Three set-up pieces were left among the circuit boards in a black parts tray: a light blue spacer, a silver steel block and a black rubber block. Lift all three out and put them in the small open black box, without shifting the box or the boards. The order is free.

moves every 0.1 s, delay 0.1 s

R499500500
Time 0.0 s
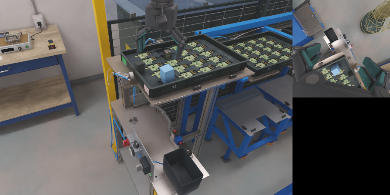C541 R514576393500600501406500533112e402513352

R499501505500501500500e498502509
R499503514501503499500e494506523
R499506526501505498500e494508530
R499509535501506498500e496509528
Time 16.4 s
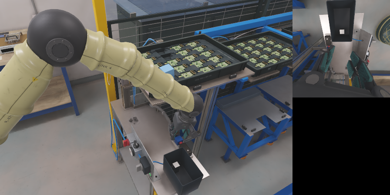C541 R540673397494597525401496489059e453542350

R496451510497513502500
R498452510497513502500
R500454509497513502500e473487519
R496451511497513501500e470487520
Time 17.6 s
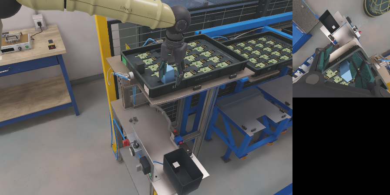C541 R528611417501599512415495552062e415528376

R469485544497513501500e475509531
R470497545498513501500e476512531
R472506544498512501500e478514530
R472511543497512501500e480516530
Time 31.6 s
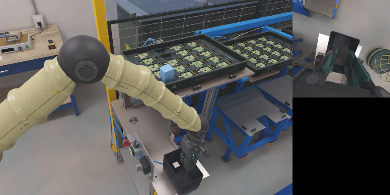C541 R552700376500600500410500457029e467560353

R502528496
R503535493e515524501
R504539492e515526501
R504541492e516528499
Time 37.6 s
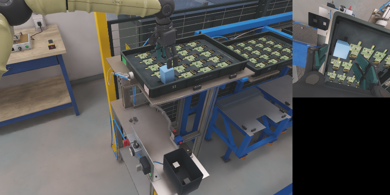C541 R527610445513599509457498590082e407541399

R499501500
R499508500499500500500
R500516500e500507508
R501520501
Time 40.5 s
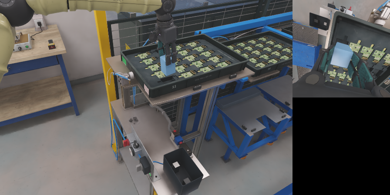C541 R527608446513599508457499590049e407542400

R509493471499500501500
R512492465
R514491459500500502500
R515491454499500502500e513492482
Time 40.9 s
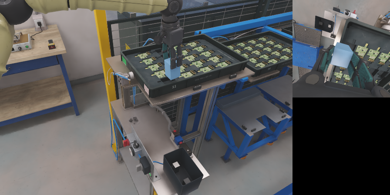C541 R532605433512599507457499590049e410539395

R517492450
R517495450499500501500
R516508453498500502500
R514522458
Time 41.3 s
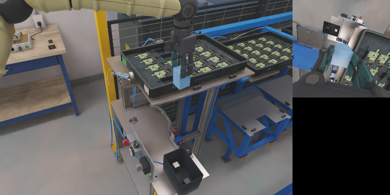C541 R539603412509599506457499590049e416535385

R512537467499500501500e515505495
R509543474499500502500
R506548479498500502500
R505548482498500502500
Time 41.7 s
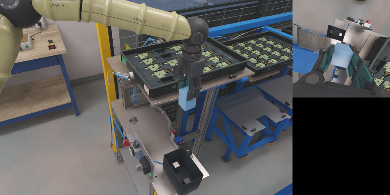C541 R545620398506600504457499590049e423536381

R504549483e518514504
R504550484499500501500
R503550485499500502500
R504550486499500502500
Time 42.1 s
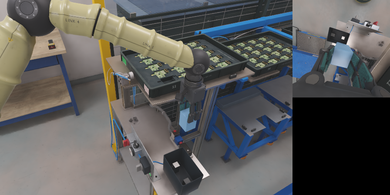C541 R547643391504600502457500590049e431542382

R504550486499500501500e521519503
R504550486499500501500e521521504
R502550488499500501500
R502549489499500501500
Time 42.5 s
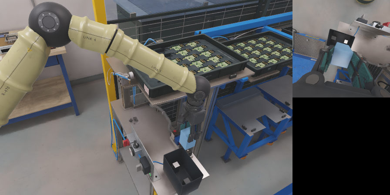C541 R549665385501600501457500590049e441550383

R501544492
R500539496
R499531499e511516504
R498524500
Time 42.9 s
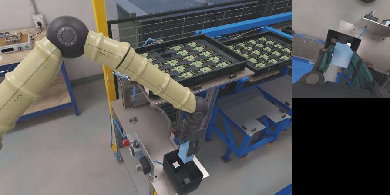C541 R550685382500600500457500590049e449559383

R498516500
R499509500
R499504500
R499500500
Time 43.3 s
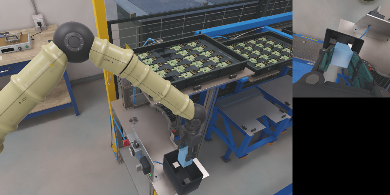C541 R550692382500600500457500590049e452563384

hold
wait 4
R499497500
hold
hold
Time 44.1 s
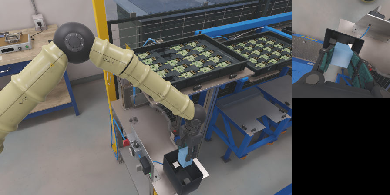C541 R550692382500600500457500590049e453564384

hold
R497505500
R496512500
R496521500
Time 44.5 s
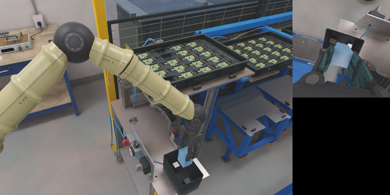C541 R550693383500600500457500590049e453564384

R497527500
R498533500e511520505
R499537500
R499539500
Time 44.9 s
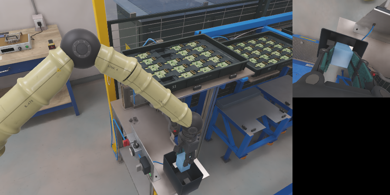C541 R549705383500600500457500590049e456570385

R499538500
R499533499
R499528499
R498521500
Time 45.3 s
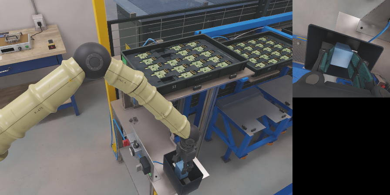C541 R549722383500600500457500590049e463580385

R498516500
R499511500e503510503
R499507500
R499503500
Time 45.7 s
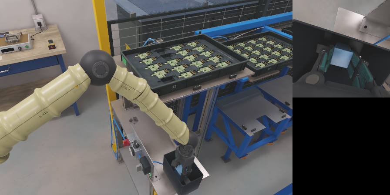C541 R549730383500600500457500590049e465586385

hold
hold
R500501500499500501515
R499501500499500501509
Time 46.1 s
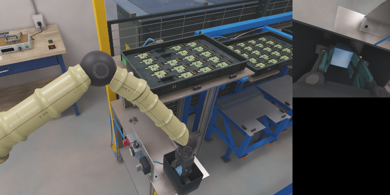C541 R549731383501600501457500590049e466586385

hold
hold
R499497500
R500492500
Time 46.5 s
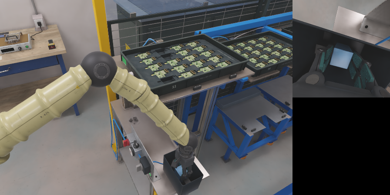C541 R549731383500600500457500590059e466587386

R500486500
R499479500
R498473501
R499466501
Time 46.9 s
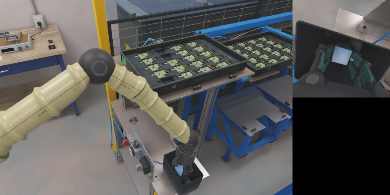C541 R549726383500600500457500590059e464583386

R499462500
R499458500e485476501
R500456500500500500525e484476501
R500456501e484477500
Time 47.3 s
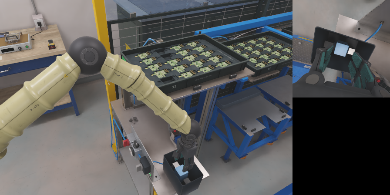C541 R549711383500600500457500590059e459573385

R499458500
R499462500
R499469500
R500476500
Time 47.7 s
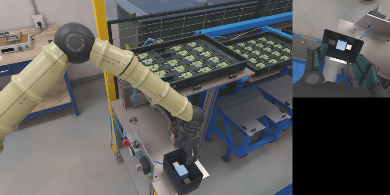C541 R549693383500600500457500590083e452563384

R499483501
R499491500
R499497500
hold
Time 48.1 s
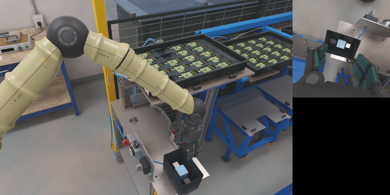C541 R549685383500600500457500590083e450559383

hold
hold
hold
hold
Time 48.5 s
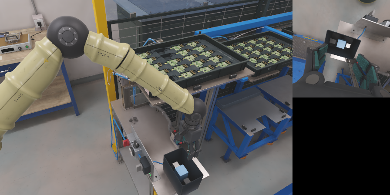C541 R549685383500600500457500590084e450560383

hold
hold
hold
hold
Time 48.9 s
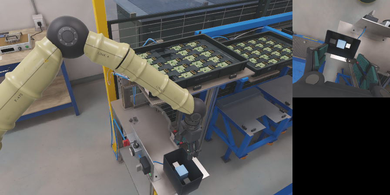C541 R549685383500600500457500590084e450560383

hold
hold
hold
hold
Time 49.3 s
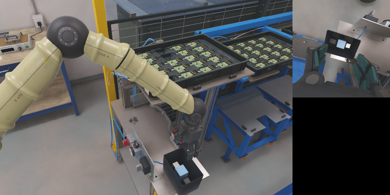C541 R549685383500600500457500590084e450560383

done
